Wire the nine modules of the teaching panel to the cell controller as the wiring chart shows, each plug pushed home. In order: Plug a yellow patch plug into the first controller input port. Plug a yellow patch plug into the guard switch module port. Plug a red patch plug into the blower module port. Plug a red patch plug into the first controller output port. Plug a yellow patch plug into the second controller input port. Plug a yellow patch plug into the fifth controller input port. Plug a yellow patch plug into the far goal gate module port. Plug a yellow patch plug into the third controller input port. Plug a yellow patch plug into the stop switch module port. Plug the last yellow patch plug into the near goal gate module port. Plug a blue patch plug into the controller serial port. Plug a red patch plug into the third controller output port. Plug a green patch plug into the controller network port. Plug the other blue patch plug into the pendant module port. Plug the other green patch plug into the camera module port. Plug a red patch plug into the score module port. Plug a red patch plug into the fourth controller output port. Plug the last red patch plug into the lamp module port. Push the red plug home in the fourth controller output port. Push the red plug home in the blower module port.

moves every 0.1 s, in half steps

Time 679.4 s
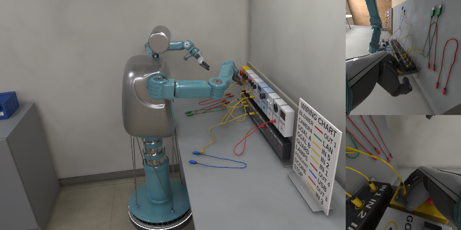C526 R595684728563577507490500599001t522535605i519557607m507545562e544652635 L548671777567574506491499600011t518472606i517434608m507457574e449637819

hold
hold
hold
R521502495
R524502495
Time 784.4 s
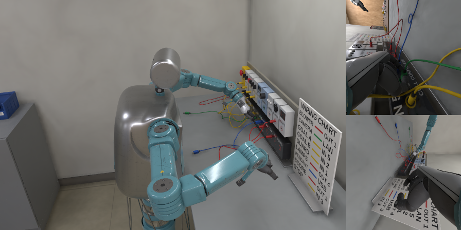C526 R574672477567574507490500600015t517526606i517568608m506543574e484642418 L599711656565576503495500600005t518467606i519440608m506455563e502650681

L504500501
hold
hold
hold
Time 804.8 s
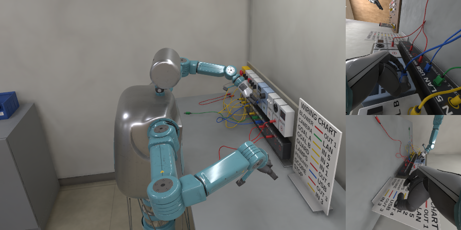C526 R574672477567574507490500600015t517526606i517568608m506543574e484642418 L600684649564577503490504599005t518468607i519440608m507455563e501634682

hold
hold
hold
hold
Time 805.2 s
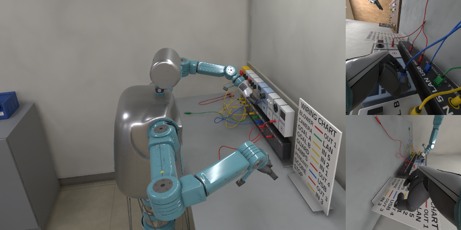C526 R574672477567574507490500600015t517526606i517568608m506543574e484642418 L600684649564577503490504599005t518468607i518440608m507455563e501634682

hold
hold
hold
hold
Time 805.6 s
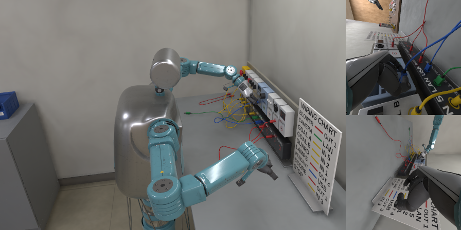C526 R574672477567574507490500600015t517526606i517568608m506543574e484642418 L600684649564577503490504599005t518468607i518440608m507455563e501634682

hold
hold
hold
L506498503494498500500
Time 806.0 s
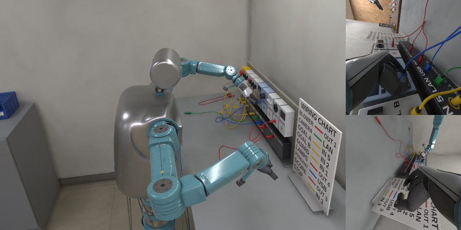C526 R574672477567574507490500600015t517526606i517568608m506543574e484642418 L600684649564577503490504599005t518468607i518440608m507455563e501634682

L507498504489498500500
L507498504489500497500
L507498504491500497500e501520501
L509498503503498500500e503512500
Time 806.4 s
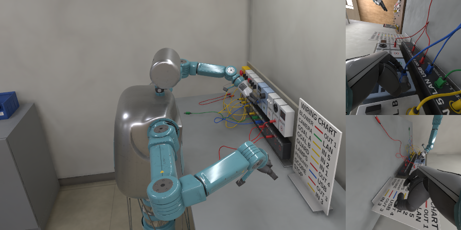C526 R574672477567574507490500600015t517526606i517568608m506543574e484642418 L600684649564577498490511599005t518468607i518440608m507455563e500636683

L507500501514498500500
L507498501520498500500
L509498503518500501500
hold
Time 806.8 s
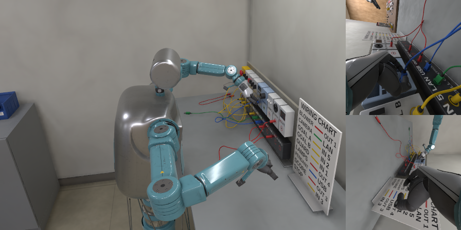C526 R574672477567574507490500600015t517526606i517568608m506543574e484642418 L600684649563577507490499599005t519468607i518440608m507455563e501635682

L507500504500498500500
L507500504492498500500
L507500504487500499500
hold
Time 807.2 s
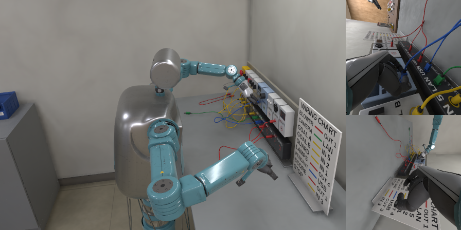C526 R574672477567574507490500600015t517526606i517568608m506543574e484642418 L600684649563577504490503599005t519468607i518440608m507455563e501636682

hold
L509500503499498499500
hold
hold
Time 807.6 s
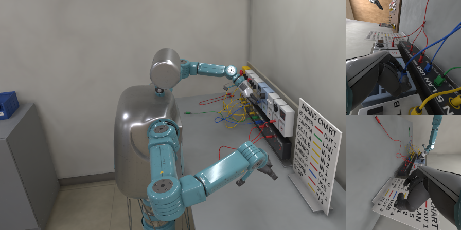C526 R574672477567574507490500600015t517526606i517568608m506543574e484642418 L600684649563577503490504599005t518468607i518440608m507455563e501636682

hold
L509500505
hold
L513500507
L516500507
L519500507
L521500507
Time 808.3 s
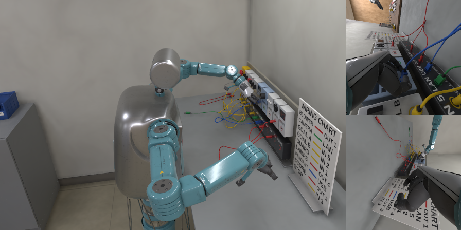C526 R574672477567574507490500600015t517526606i517568608m506543574e484642418 L601684649563577503490505599005t520468606i518440608m507455563e502636682

L523500508
L521500507t498483492
hold
L513500507
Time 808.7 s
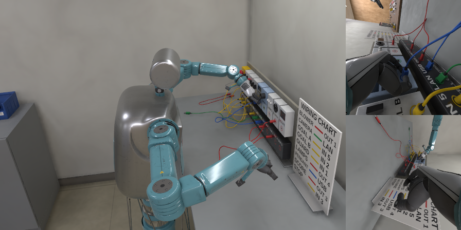C526 R574672477567574507490500600015t517526606i517568608m506543574e484642418 L603684649563577503490505599006t519468607i518440608m507455563e504636681

hold
hold
hold
hold
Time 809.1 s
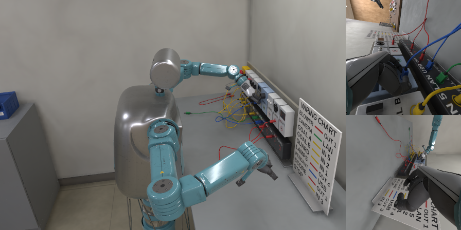C526 R574672477567574507490500600015t517526606i517568608m506543574e484642418 L603684649563577503490505599005t519468607i518440608m507455563e504637681

hold
hold
L510500507496498499500
L512500508490498499500
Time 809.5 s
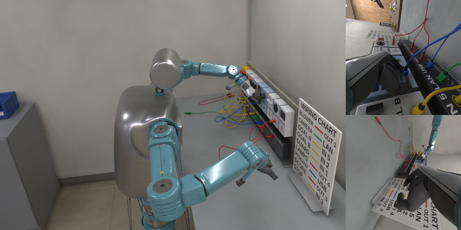C526 R574672477567574507490500600015t517526606i517568608m506543574e484642418 L603684649563577502490506599005t519468607i518440608m507455563e504637681

L512500508489500497500
hold
L511500505503498500500
L511500505514498500500
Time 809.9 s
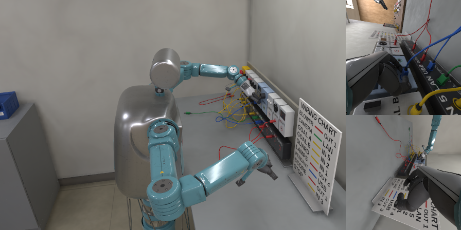C526 R574672477567574507490500600015t517526606i517568608m506543574e484642418 L603684649564577499490510599005t519468607i518440608m507455563e504638681

L511500505521498501500
L511500505520498502500
L511500505508498500500
L510500507499498499500
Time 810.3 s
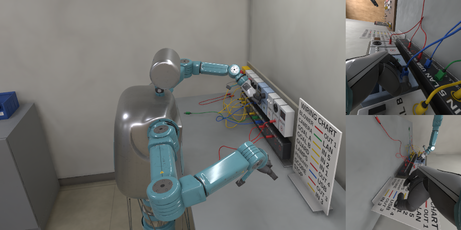C526 R574672477567574507490500600015t517526606i517568608m506543574e484642418 L604684649563577508490498599006t519468607i518440608m507455563e505635680

L510500507491500497500
L512500508489500497500
hold
L512500508497498500500
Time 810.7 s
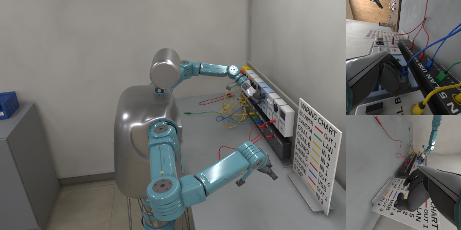C526 R574672477567574507490500600015t517526606i517568608m506543574e484642418 L604684649564577503490504599006t519468607i518440608m507455563e504637681

hold
hold
L507500504t499491496i502509496
L503500503t499500500i500501500
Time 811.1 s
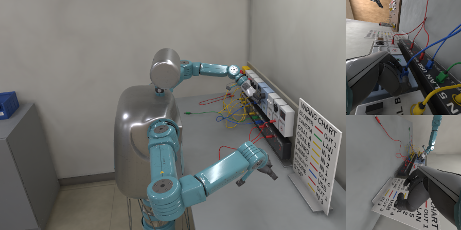C526 R574672477567574507490500600015t517526606i517568608m506543574e484642418 L604684649564577503490504599006t519468607i518440608m507455563e504637681

L501500501500500500500t500501500i500499500
L497500500501502499500t500502500i499498500
L483490498507502496500t500503501i499498500
L463480495510500493500t500504501i500497500
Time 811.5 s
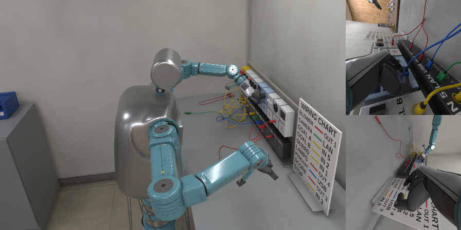C526 R574672477567574507490500600015t517526606i517568608m506543574e485642418 L602682649566575505491501600009t519471607i518438608m507455563e502637682

L442468494t499506501i499494500m500501504
L426462493t499503500m500502507
L416460498500494500500t499501499m500502507
L415466502500486500500m500501507
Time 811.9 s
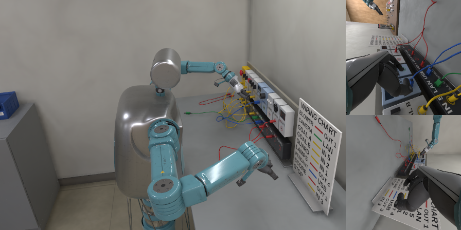C526 R574672477567574507490500600015t517526606i517568608m506543574e484642418 L585674649567574509487500599015t518474607i517432608m507457570e487636687

L435482510500476500500
L461500518499468501500t500500499
L475508523499464501500m500499502
L478510523499464501500
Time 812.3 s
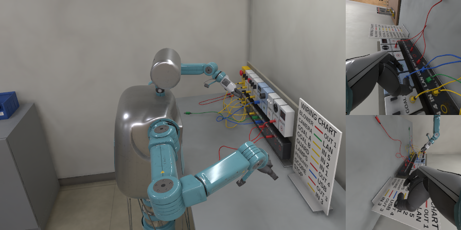C526 R574672477567574507490500600015t517526606i517568608m506543574e484642418 L577674653563574524464500593015t518474606i517432608m507456574e474639689

L478510523500464500500
L478510523500462500500
L479510522500462500500
L479510522500464500500
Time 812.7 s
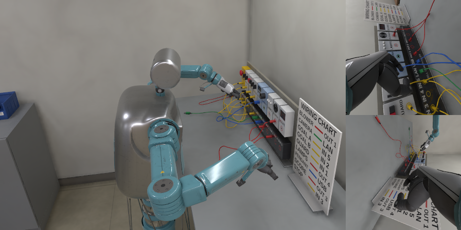C526 R574672477567574507490500600015t517526606i517568608m506543574e484642418 L572676659554574540440500580015t518474606i517432608m507456574e468642689

L478510523500464500500
L478510523499464501500
L478510523499464501500
L478510523500462500500
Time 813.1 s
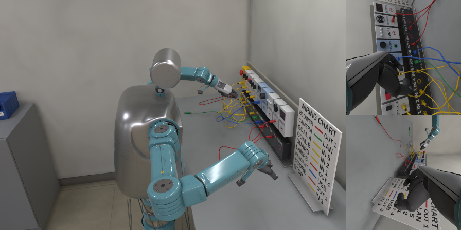C526 R574672477567574507490500600015t517526606i517568608m506543574e484642418 L566678665541574553421500561015t518474606i517432608m507456574e466643689

L478510523500462500500
L479510522500464500500
L479510522501464501500
L478510523500464500500
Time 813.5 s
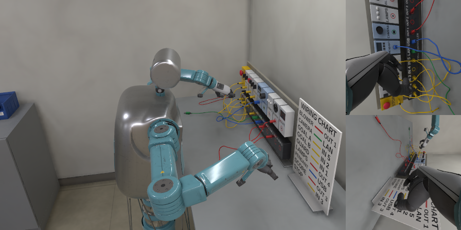C526 R574672477567574507490500600015t517526606i517568608m506543574e484642418 L561680670525574562407500537015t518474606i517432608m507456574e466643689

L478510523500464500500
L477510525500462500500
L477510525500462500500
L477510525501464501500
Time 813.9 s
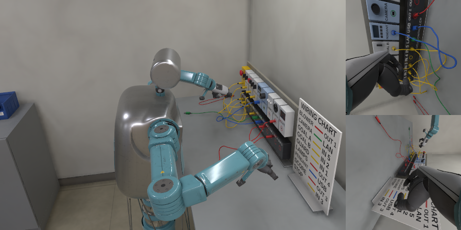C526 R574672477567574507490500600015t517526606i517568608m506543574e484642418 L555682675508574566401501511015t518474606i517432608m507456574e469642689

L475512526501464501500
L474512528500464500500
L474512528500464500500
L472512529500464500500
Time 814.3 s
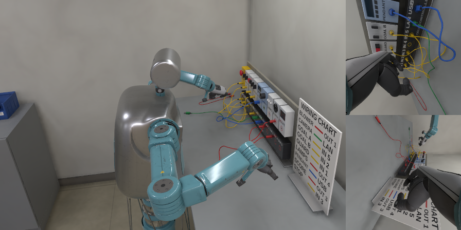C526 R574672477567574507490500600015t517526606i517568608m506543574e484642418 L549685681490574566401501484015t518474606i517432608m507456574e471642689

L471514530500464500500
L471514533501462501500
L470514535501464501500
L468514533500464500500
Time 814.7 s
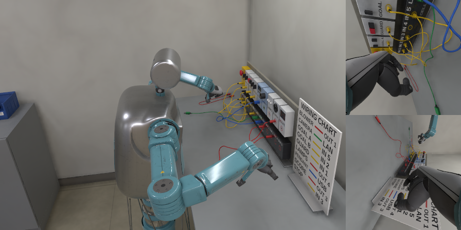C526 R574672477567574507490500600015t517526606i517568608m506543574e484642418 L542688688472574561409501458015t518474606i517432608m507456574e473642689

L466516536500464500500
L463516539500464500500
L460518542499462501500
L457518545500462500500
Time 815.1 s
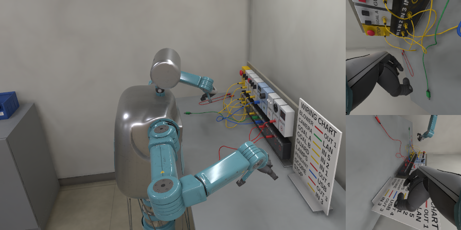C526 R574672477567574507490500600015t517526606i517568608m506543574e484642418 L533692697456574551424500435015t518474606i517432608m507456574e472642689

L455522551500464500500
L449524554500464500500
L443526559500464500500
Re501500499 L438528565500464500500e466512498
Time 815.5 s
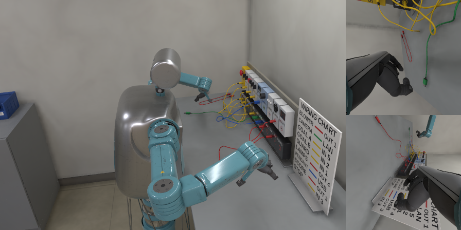C526 R574672477567574507490500600015t517526606i517568608m506543574e484642418 L521697708444574537445500417015t518474606i517432608m507456574e467643689

L437530569500464500500
L438534568500466500500
L443546559500470500500
L453560549500474500500
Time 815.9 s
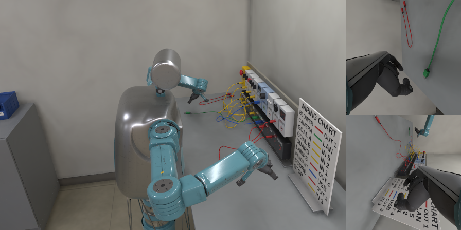C526 R574672477567574507490500600015t517526606i517568608m506543574e484642418 L508706721437575522467500406015t518474606i517432608m507456574e461645689

L471562530501484501500
L486552514503494500500
L496530504
L500512500
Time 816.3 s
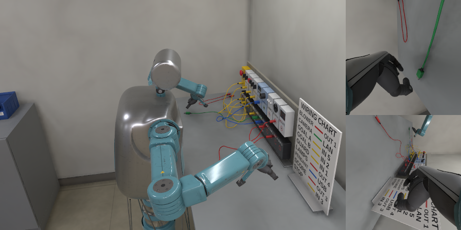C526 R574672477567574507490500600015t517526606i517568608m506543574e484642418 L505715724436574519472501404015t518474606i517432608m507456574e464645689

L501502499499500499500
hold
hold
hold
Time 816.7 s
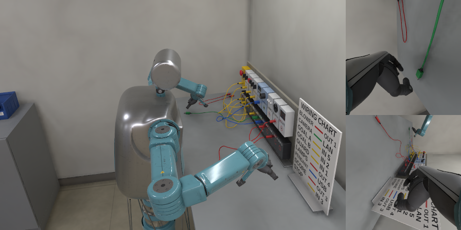C526 R574672477567574507490500600015t517526606i517568608m506543574e484642418 L505715724436575519472500404015t518474606i517432608m507456574e464645689

L500518500
L499536499
L499542499
L499540499
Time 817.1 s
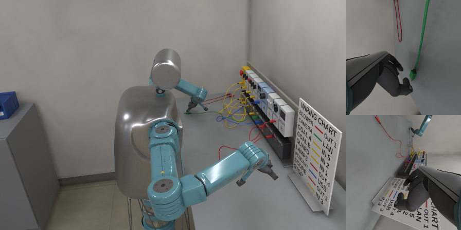C526 R574672477567574507490500600015t517526606i517568608m506543574e484642418 L505722724436574519472500404015t518474606i517432608m507456574e467646689

L499536499
L500532500
L500526500
L500518500
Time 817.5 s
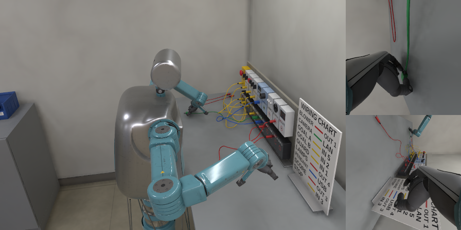C526 R574672477567574507490500600015t517526606i517568608m506543574e484642418 L505728724436574519472500404015t518474606i517432608m507456574e471647689

hold
hold
hold
Lt501495501i501505500
hold
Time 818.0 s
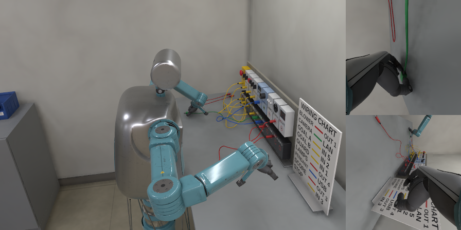C526 R574672477567574507490500600015t517526606i517568608m506543574e484642418 L505729724436575519472501404012t517472606i517434608m507456574e471647689

Li501505500
Li501505500
Li500505500
Lt500498500i500505500
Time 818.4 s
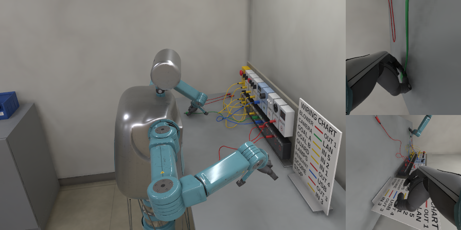C526 R574672477567574507490500600015t517526606i517568608m506543574e484642418 L505728724436575519472501404007t517469607i518439608m507456574e471647689

Li499500500
Lt501496498i501505498m500500499
Lt502490495i502510495m500500497
Lt502486492i503515491
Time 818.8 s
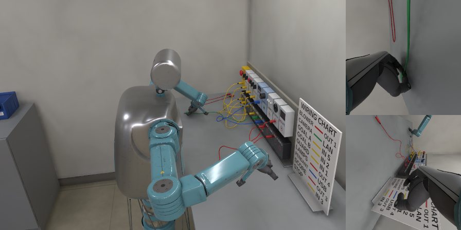C526 R574672477567574507490500600015t517526606i517568608m506543574e484642418 L505729724436575519472501404005t517468606i518440607m507456573e471647689

Li503514492m500500497
Lt502485492i503516491m500500497
L503508497499502501500t502485493m500500497
Lm500500497
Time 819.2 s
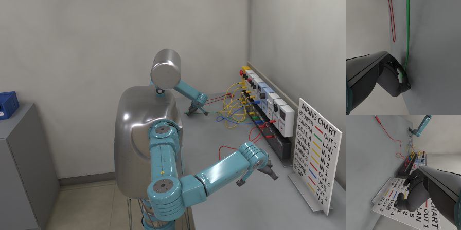C526 R574672477567574507490500600015t517526606i517568608m506543574e484642418 L505729724436574520472501404005t517467606i518440608m507456569e471647689

Lm500500497
hold
Lm500500497
hold
Lm500500497
L499496499
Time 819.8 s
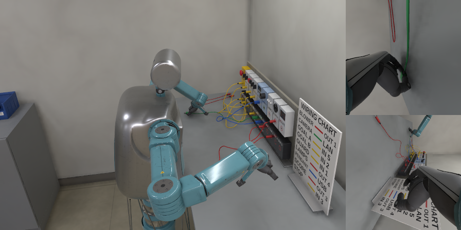C526 R574672477567574507490500600015t517526606i517568608m506543574e484642418 L505729724436574519472501404005t517467606i518440608m507456565e471647689

L499482499
L500456500t501487493i503515492m500499499
L500432500500502500500t500491495i502511494m500499499
L501424496500510500500t500494497i502508496
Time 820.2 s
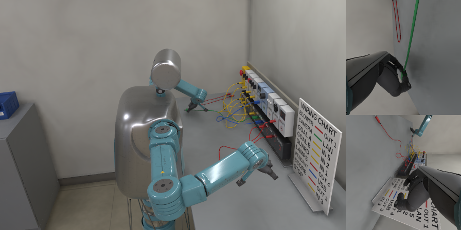C526 R574672477567574507490500600015t517526606i517568608m506543574e484642418 L505720724436575520471500404005t518467606i519440608m507455563e466646689

L503428489500520500500t500493496i501509495
L502446483501530501500t501491495i502510494
L502472480500534503500t501490494i502512493e452502493
L504492479499536501500t501488493i502513492e456504491
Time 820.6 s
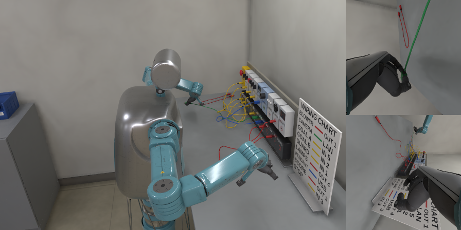C526 R574672477567574507490500600015t517526606i517568608m506543574e485642418 L506709721441574532452500412005t518468607i518440608m507455563e455645688

L505498480500536500500t500492496i502510495
L504496479500536500500t500494497i502508496
L504496479500538500500
L504496479500538500500
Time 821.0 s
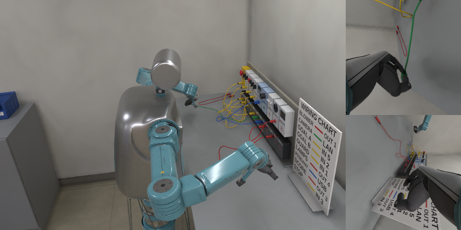C526 R574672477567574507490500600015t517526606i517568608m506543574e484642418 L507708717452574547430500428005t518468607i519440608m507455563e446644685

L504496479500536500500
L504496479500536500500
L504496479500536500500e456494480
L504498479500536500500e454494478
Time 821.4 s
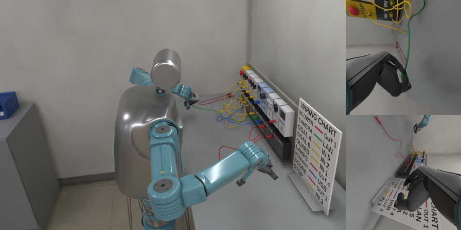C526 R574672477567574507490500600015t517526606i517568608m506543574e484642418 L509707713466574558414500450005t518468607i519440608m507455563e437642681

L504498479499538499500e457490476
L502496480500538500500e458488474
L504494482500536500500
L504496482500536500500
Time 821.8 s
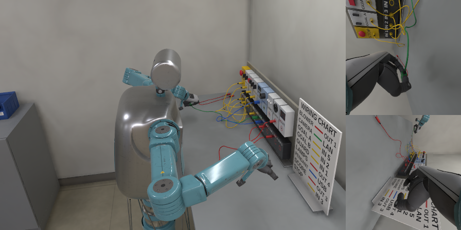C526 R574672477567574507490500600015t517526606i517568608m506543574e485642418 L510706709483574565403500475005t518468607i519440608m507455563e428640676

L504498479499538499500
L502498477499538499500
L504496479500536500500
L505496480500536500500
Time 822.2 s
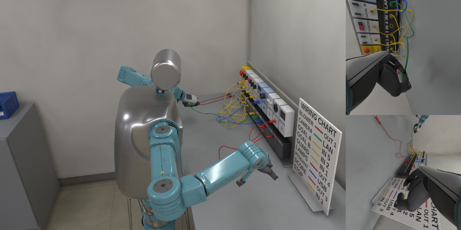C526 R574672477567574507490500600015t517526606i517568608m506543574e484642418 L512705704502574567400500503005t518468607i519440608m507455563e423635672

L504496482500536500500
L502496480499536501500
L504496479499538501500
L504498479499538499500
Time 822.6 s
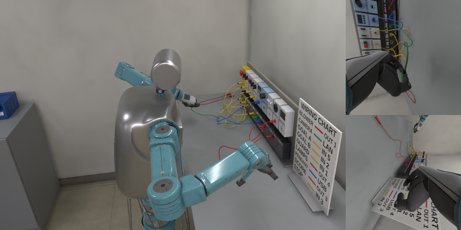C526 R574672477567574507490500600015t517526606i517568608m506543574e484642418 L513704700520574564405499530005t518468607i519440608m507455563e421628670

L504498482499536499500
L502496480500536500500
L504496479500536500500
L507496479500538500500
